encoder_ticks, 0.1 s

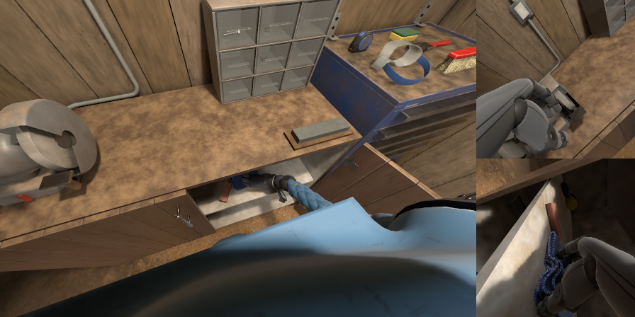R joints 9 17 -19 60 -79 31 34, 467 -205 497, 61 2 -79, 18 97 16, 73, tips 16 5 125, 28 96 125, 6 93 125, -17 92 121. L joints 119 87 -64 134 103 -97 41, 346 347 1135, -7 1 -100, -99 15 7, 34, tips 16 -22 123, 26 -72 125, 6 -72 124, -15 -73 121. Torso joints 296. Camera 145 -20 1284, 51 -16 -84, -31 -95 0
2154,2242,1837,2726,1145,2404,2437,73,16,5,125,28,96,125,6,93,125,-17,92,121,3402,3040,1324,3571,3220,939,2512,34,16,-22,123,26,-72,125,6,-72,124,-15,-73,121,296

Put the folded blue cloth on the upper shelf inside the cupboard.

2157,2249,1845,2716,1154,2414,2426,74,16,2,125,28,94,126,6,92,125,-17,91,121,3402,3039,1324,3571,3220,939,2512,34,16,-21,123,26,-72,125,6,-72,124,-15,-73,121,296
